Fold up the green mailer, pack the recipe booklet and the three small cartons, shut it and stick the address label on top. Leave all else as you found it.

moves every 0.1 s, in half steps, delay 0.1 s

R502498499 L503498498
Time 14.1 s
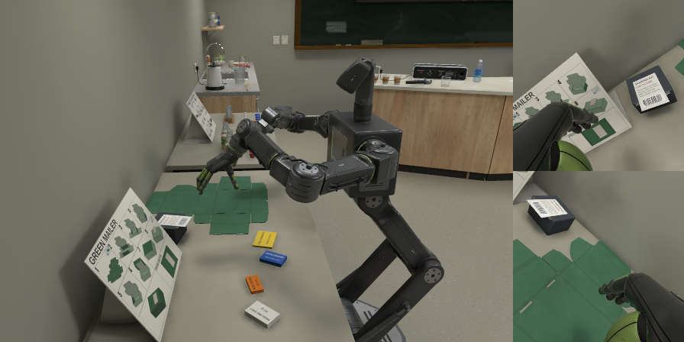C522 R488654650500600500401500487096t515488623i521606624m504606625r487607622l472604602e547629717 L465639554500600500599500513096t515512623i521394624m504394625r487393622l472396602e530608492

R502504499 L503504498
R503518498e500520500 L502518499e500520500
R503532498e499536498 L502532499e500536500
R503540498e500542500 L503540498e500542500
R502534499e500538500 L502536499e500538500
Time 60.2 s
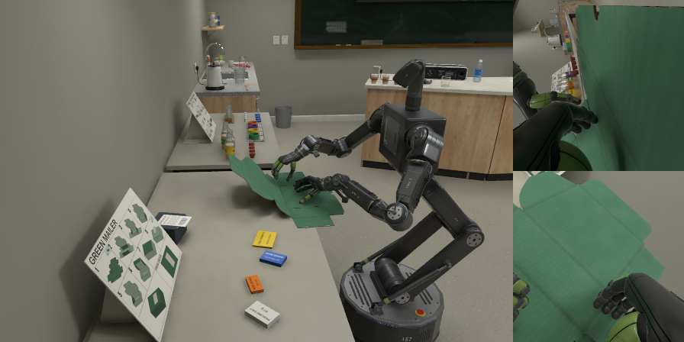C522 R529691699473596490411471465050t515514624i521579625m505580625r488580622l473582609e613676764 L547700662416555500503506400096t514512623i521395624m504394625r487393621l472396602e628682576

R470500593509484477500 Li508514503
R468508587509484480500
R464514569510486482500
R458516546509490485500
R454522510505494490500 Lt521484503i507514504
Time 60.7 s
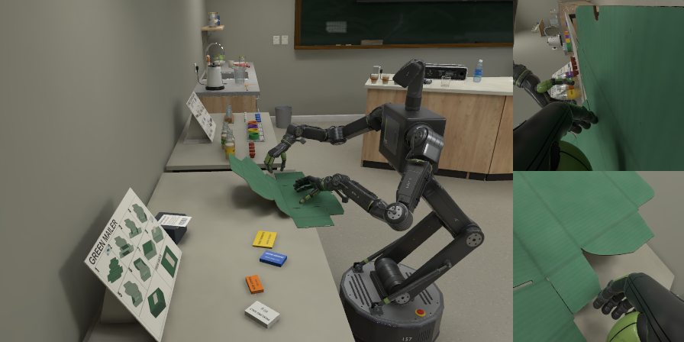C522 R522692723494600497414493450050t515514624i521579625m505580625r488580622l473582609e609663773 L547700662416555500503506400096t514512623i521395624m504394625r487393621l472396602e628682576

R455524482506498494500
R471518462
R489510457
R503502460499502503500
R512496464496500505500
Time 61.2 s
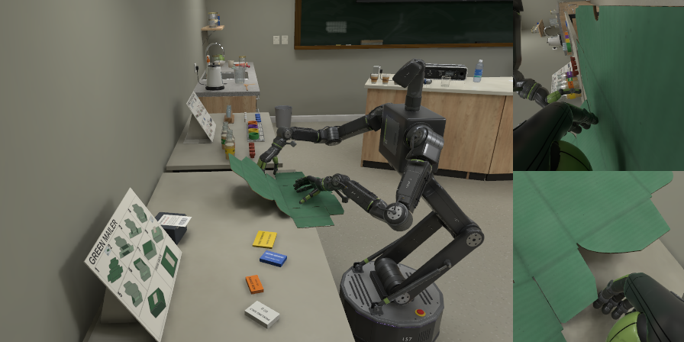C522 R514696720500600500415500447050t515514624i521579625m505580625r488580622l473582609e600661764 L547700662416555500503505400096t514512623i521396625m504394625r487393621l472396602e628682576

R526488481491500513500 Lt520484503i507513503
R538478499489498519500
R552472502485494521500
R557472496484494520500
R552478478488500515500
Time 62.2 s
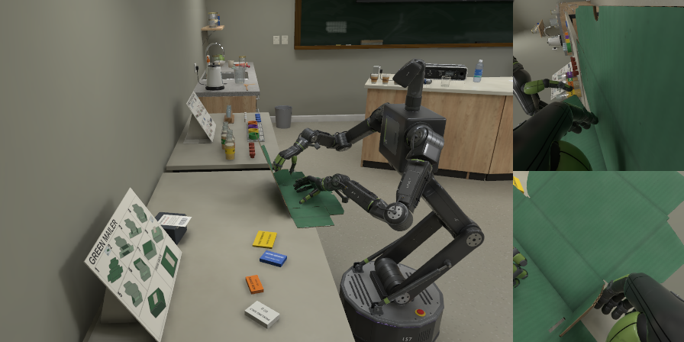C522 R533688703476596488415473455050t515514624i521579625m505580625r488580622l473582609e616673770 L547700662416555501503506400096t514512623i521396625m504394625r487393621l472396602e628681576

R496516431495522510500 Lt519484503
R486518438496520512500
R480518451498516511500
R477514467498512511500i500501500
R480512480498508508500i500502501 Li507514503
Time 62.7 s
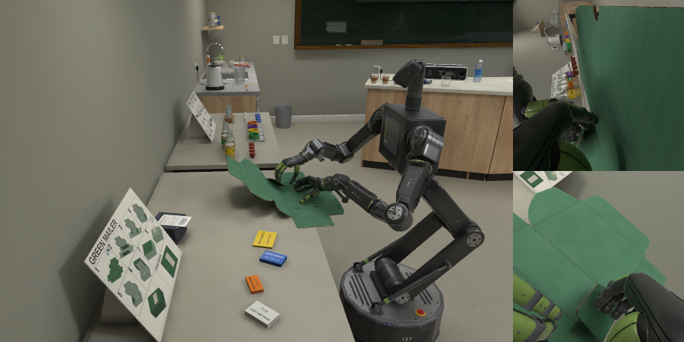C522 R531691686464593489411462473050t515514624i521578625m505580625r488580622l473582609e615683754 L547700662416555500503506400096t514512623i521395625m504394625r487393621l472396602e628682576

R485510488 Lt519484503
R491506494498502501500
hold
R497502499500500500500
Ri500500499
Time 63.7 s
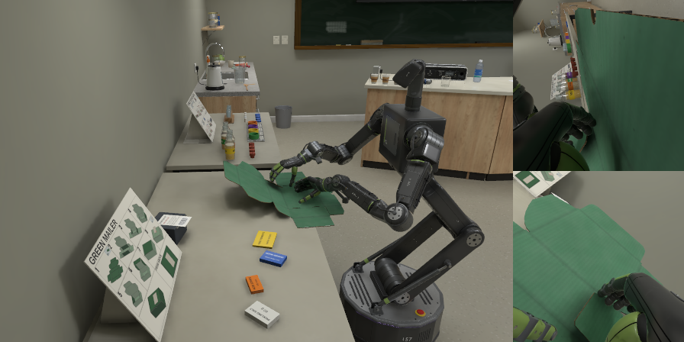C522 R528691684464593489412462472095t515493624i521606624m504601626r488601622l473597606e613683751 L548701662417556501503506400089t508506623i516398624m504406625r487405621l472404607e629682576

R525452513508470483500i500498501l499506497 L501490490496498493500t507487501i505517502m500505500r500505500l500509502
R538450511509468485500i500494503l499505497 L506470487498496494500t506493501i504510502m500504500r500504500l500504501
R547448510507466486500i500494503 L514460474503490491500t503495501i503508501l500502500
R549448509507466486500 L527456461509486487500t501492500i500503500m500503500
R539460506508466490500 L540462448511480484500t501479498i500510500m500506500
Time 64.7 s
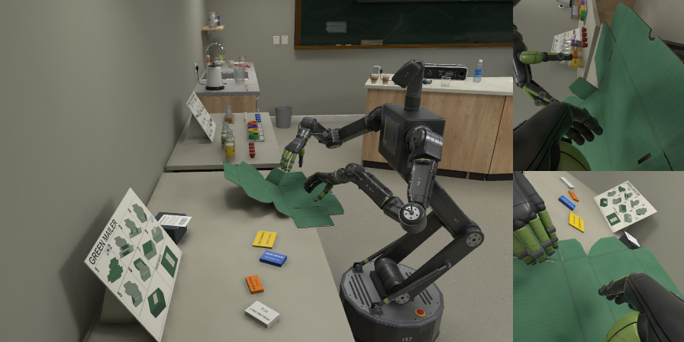C522 R542674685486599491443485419096t515488623i521604625m504606625r488607622l473601604e602664763 L560689640436576489533515407058t515489624i521416625m504416625r487415622l473413609e637675563

R500504486509466506500 L497492444513474480500
R499504484509464506500 L493494445513474480500
R499502484508464505500 L491494446513476480500
R500504486508466505500 L491492446513476480500
R500504486507466507500 L491494446513474480500
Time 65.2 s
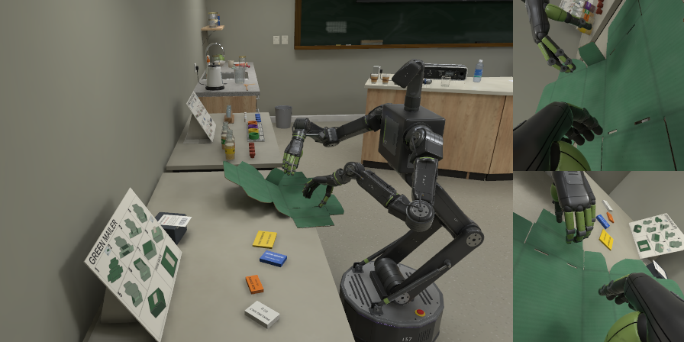C522 R541675681484599494475490404096t515488623i521604625m504606625r488607622l473601604e598661759 L558688624456589486557516420059t515490624i521416625m504416625r487415622l473413609e640670557

R500502486507464507500 L491494446513474480500
R500506486508466505500 L484496449513474480500
R500514488508468505500 L472498454513474480500
R502536492505476504500 L449502462513476480500
R503560493504486502500 L428504470513476480500
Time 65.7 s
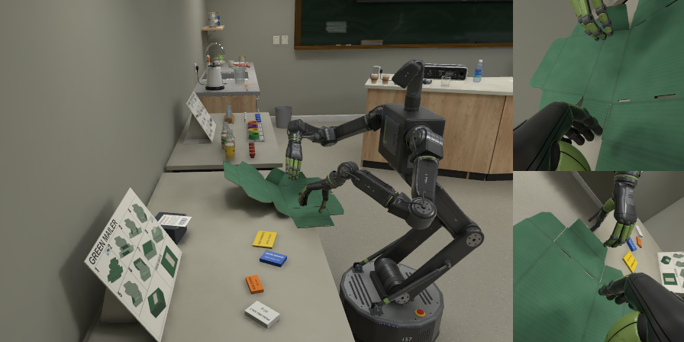C522 R540678677480598496507497400096t515488623i521604625m504606625r488607622l473601604e593658753 L553688610478597490578511439059t515490624i521416625m504416625r487415622l473413609e639666554

R503576498501494502500 L412508478511476481500
R502580503 L404510484511476481500
R500566504500500500500 L408514486511478484500
R502546503 L419518488507484488500
R503530501 L436520494503490493500
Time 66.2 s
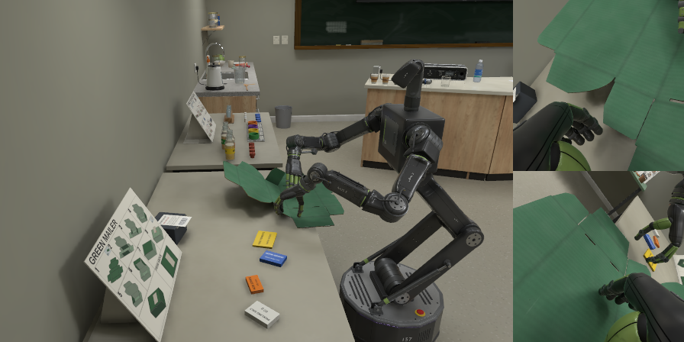C522 R540698676480598496511498401096t515488623i521604625m504606625r488607622l473601604e597666752 L529691605499600499591501458059t515490624i521416625m504416625r487415622l473413609e619666566

R501524502501502502500 L453522502
R498522504500508500500 L471518502498498501500
R492524505502512499500i500503499 L481512500
R488524508503512498500t503502501i500503499 L488506500
R488524508502512499500i500502499
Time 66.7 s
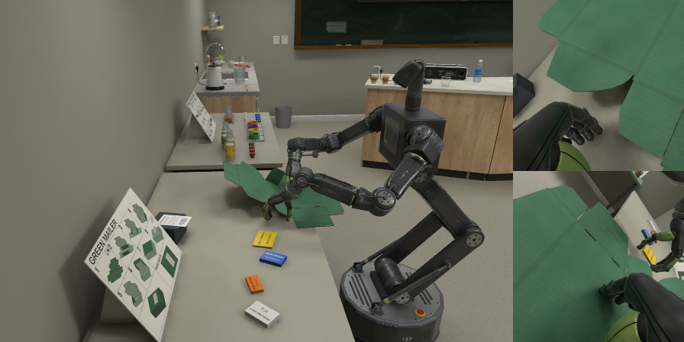C522 R540700676479598496506498400096t513486622i521606624m505608625r488607622l473601604e598667751 L519696605501600500592499461059t515490624i521416625m504416625r487415622l473413609e610665574

Rt503503501
Rm499498501
Ri499501500
Rt503505502m499497502
hold
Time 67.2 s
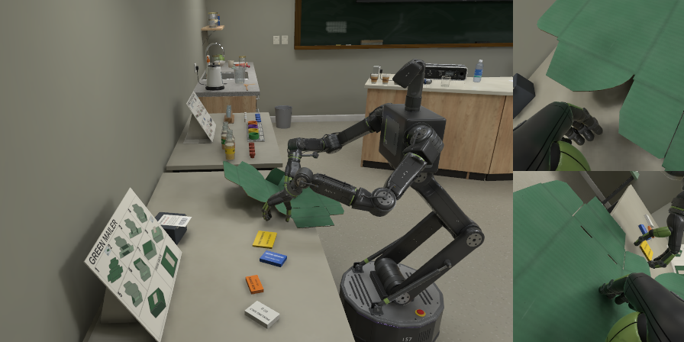C522 R539700675478598497503498400096t514485622i522607624m505608625r488607622l473601604e598668751 L519696605500600500592499461059t515490624i521416625m504416625r487415622l473413609e610665575

Rt503506502m499496501
Ri499499500
Rt503506502i499498501m498495501 L495500503
hold
Rt503507503m498494502 L498500504
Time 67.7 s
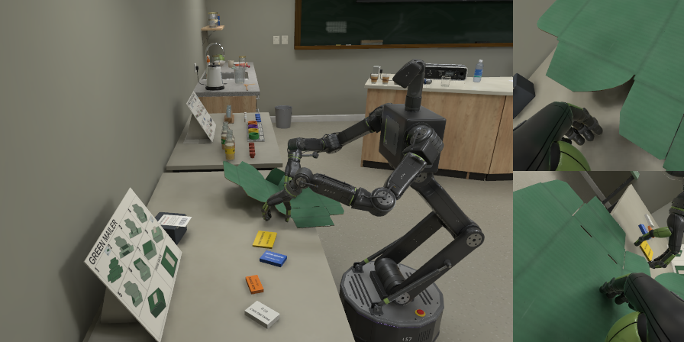C522 R539700675478598498503498400096t515486622i521607624m505608625r488607622l473601604e598668751 L518696605501600500592499461059t515490624i521416625m504416625r487415622l473413609e610665575

Ri500498501
Rt503508503
Ri500497501m499493502 L500500504t500497500i500501500r500505500l500505500
R497526509 L507500510500498500500t501486499i500506500m500503500
R497528509t503509503 L513502520500496500500t500496500i500501500m500501500
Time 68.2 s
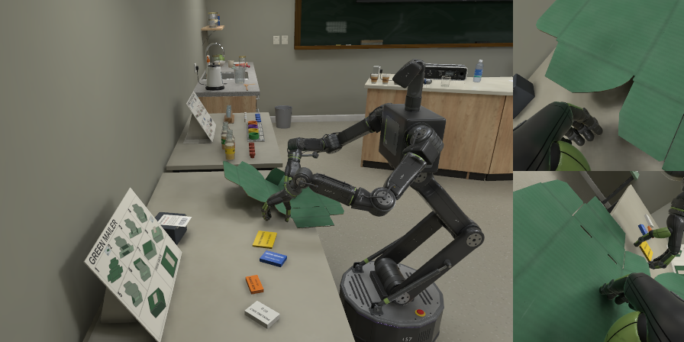C522 R539699675478597497503498400096t515486622i521606624m504608625r488607622l473601604e598668751 L519696606500600500592500461058t515489624i521416625m504416625r487417622l473416609e610665575

R498530511m499493502 L519504533501492502500t501485498i500508499m500505499
R498532511 L522504538501492502500t499504501i500501500m500503500r500501500
Rt503510503m499492501 L529500534502492506500i500501500
Rt503511503 L535492525505494511500t499508501
L544482512507498519500
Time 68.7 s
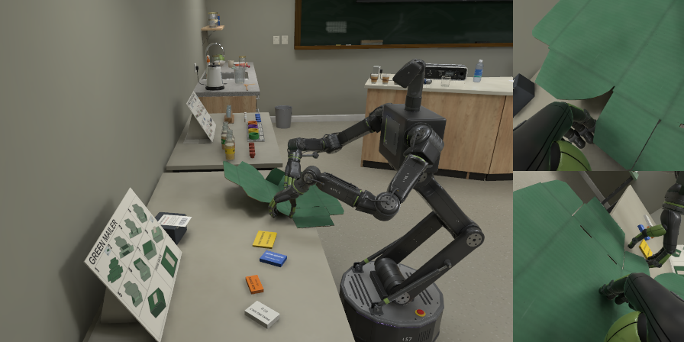C522 R539700675478597497503498400096t515485622i521605624m504607625r488607622l473601604e598668751 L526696613496600501595504468049t515484625i521420625m504420625r488420622l473418609e615670574

R498532511502502496500t503512504 L554480510507504522500
Rt503513504m500493502 L562478515507506522500i501503500
Rt503513504 L558480527507506519500
Rt503513504 L543486544505500511500i501503500
Rt503513504i501499500 L525492558502492506500
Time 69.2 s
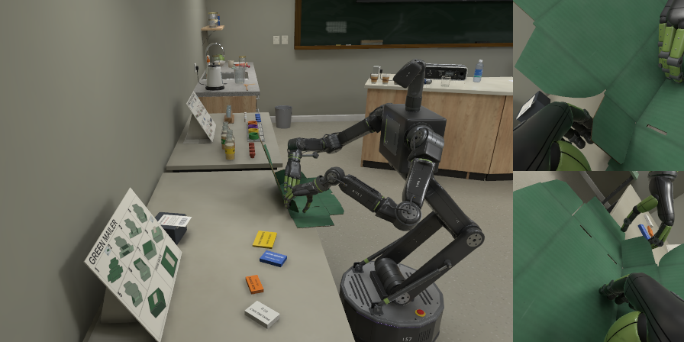C522 R539700675478597497502498400096t515486622i521605624m503607625r488607622l473601604e598668751 L540690618477597509591525467050t515486624i521421625m504421625r488420622l473418609e631675566

Rt504513504m501492502 L510496570500486504500
Rt504514504 L497500576500482504500i501500500
L487504575502480506500
Rm501491502 L479506571501478509500i501499500
L472510563500478512500i500498501
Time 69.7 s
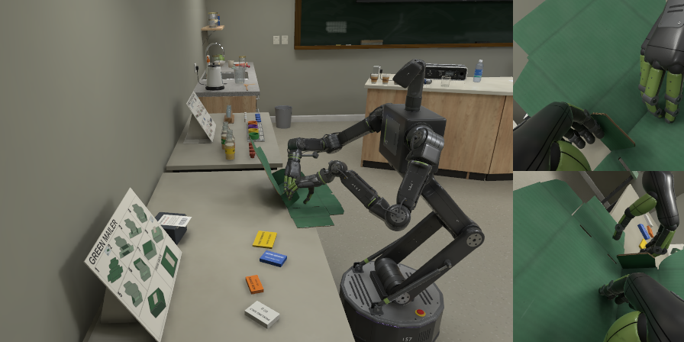C522 R539699676478597497502498400096t515487623i521605624m504607625r488607622l473602604e598668751 L541690636469595506593531483049t515486624i521423625m504421625r488420622l473418609e629684579

L468514554500482514500
Rt503515504 L470516538499486513500
Ri500501500m501490502 L472514523499490510500i500499500
L479510511502494506500
L487506506500496504500
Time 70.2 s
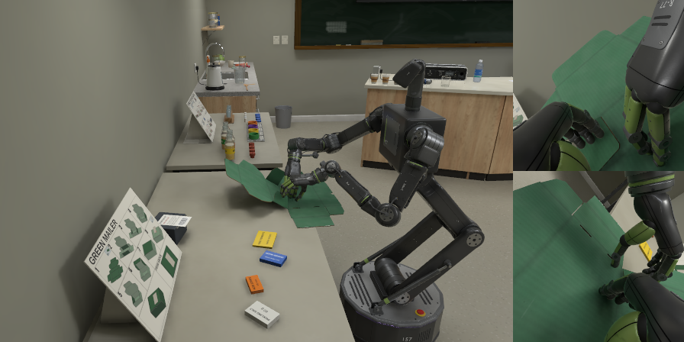C522 R539699676478597497502498400096t515487623i521606624m504608625r488607622l473602604e598668751 L534693647459591502591541496050t515486624i521421626m504421625r488420622l473418609e626690595

Ri500499500 L493504504
Rt504515504m501489501
Li500499499
hold
Rt503516504m501490502
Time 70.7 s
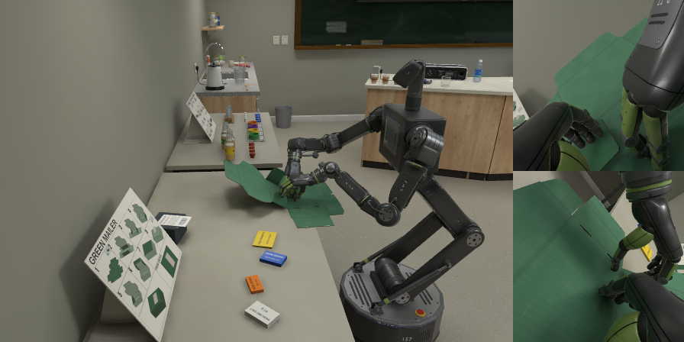C522 R539699676478597498502498400096t515487623i521605624m504606625r488607622l473602603e598668751 L533693648457590501590543497050t515486624i521420625m504421625r488420622l473418609e626691597

hold
L494502499
Ri500501499
hold
Ri500502499 L497502499i500500501
Rt503516504
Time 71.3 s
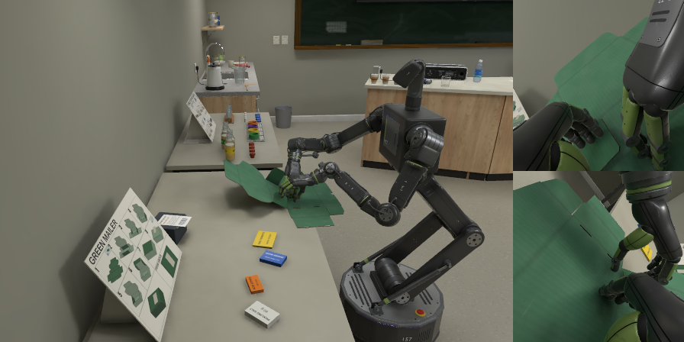C522 R539699676478597498502498400096t515487623i521605624m504606625r488607622l473602603e598668751 L533693647457590501590543497050t515486624i521420625m504421625r488420622l473418609e626690597

Ri500503498
Rt503517504
Ri500504498 L496500500i500501500 B500499502
R498534508502504496500i500504498 L494500502 B499496505
R497534509i500504498 L491502504500504500500 B498492508
R497534509502506496500i500505497 L489502505500506500500 B498490512
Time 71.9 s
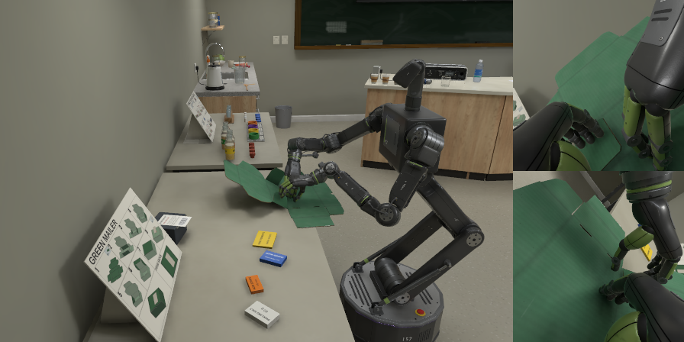C522 R539699676478597498502498400096t515487623i521606624m504606625r488607622l473603603e598668752 L533693647457590501590543498050t515486624i521421626m504421625r488420622l473418609e627690597

R495534510501506494500 L488500503499506498500 B498488514
R494534509500506496500 L488500503499506498500 B497487515
R494534509501506497500 L488502503500506500500 B497488514
R497534509501506497500i500505497 L488502503i499500499 B498489513
Rm500490502 L488502500502504499500 B498491510
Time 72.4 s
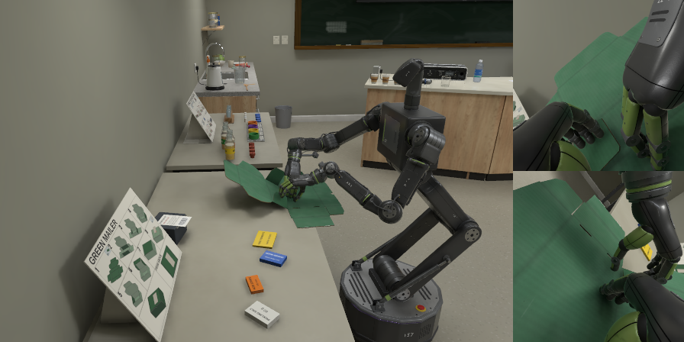C522 R539699676478597498502498400096t515488623i521607624m504607625r488607622l473603603e595668754 L533693647457590501590543497050t515486624i521421626m504421625r488420622l473418609e630689600

R497534507501502494500 Li500499499 B499494507
R497534507t504516504 Li500499500 B499497503
R497534507501502497500m501490502
Li500499501
Rt504515504i501504498
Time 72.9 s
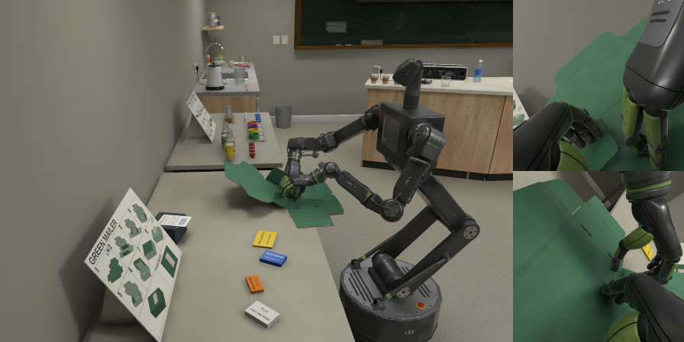C522 R539699676478597498502498400096t515489623i521608623m504607625r488607622l473603603e594668755 L533693648457590502590543498050t515486624i520421625m504421625r488420622l473418609e631689602

Li501500500
Li501500500
Rt504514504
Rt504514503
hold
Rt504513503
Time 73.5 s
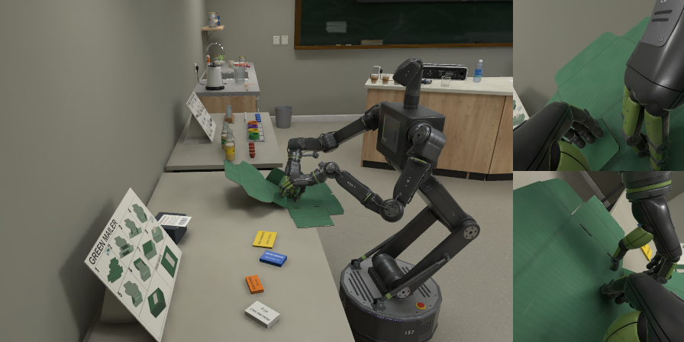C522 R539699676477597497502498400096t515489623i521608623m504607625r488607622l473603603e594668756 L533693647457590502590543498050t515486624i521421625m504421625r488420622l473418609e631689602

R497500499500500500500t504512503 Lt500496500i500503500m500503500r500504500l500504500
Rt504510503 L509500499500504500500t500488500i500512500m500512500r500512500l500513500
Rt502503501i500501500m500495501 L525498498501512502500r500512500l500513500
Rt500497500i500499501m500503500 L548498497502522506500t500489500i500512500m500512500r500512500l500512500
Rt499493498i500498501m499505499 L568498499502528506500t500489500i500512500m500512500r500511500l500508500
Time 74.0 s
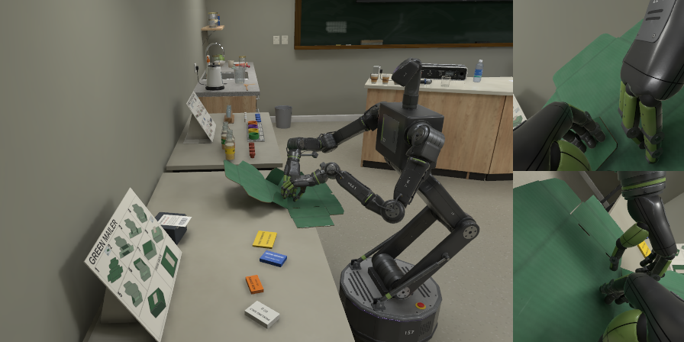C522 R538699676477597497502497400094t518495624i521608623m505598627r488607622l473603603e594668756 L535694647457590504590543494032t515477625i521430625m504430625r487430622l472429609e634689599

Rt498490497m499507499 L577496501503532508500t500499500i500502500m500501500r500505500l500504500
Rm500506498 L577496501503536508500t501487496i499507498m500503499r500505500l500504500
Rt499494498m500505499 L579498501503536505500t500498500i500503500m500503500
Rt499497499m500504499 L581498504503534505500t501491498i500505499m500504499
Rm500502500 L587502513503530508500t502482493i500510496m501506498
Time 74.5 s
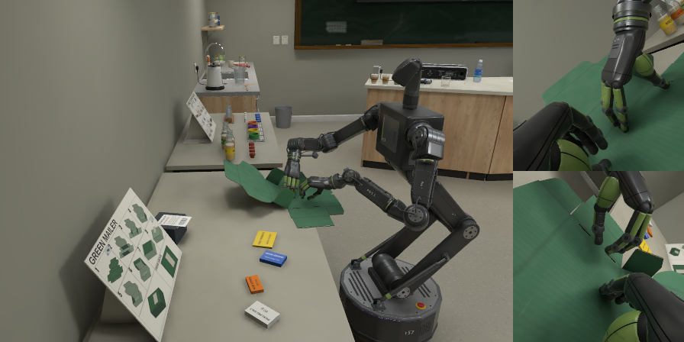C522 R538699676477597497502497400096t515485621i521606624m504606625r488607622l473603603e594668756 L555693647455587519581549469009t515464623i521441625m504439625r487440622l472438609e650684580

Rm500499500 L591504522503528505500t500501501i500500501m500501500
L593506530502526503500t500499500i500501500m500501500
Rt500501500i500499500 L595508534502524503500t501492497i499506498m500502499
L594514532502520503500t500505502i500498501m500499501
L589524528500516504500
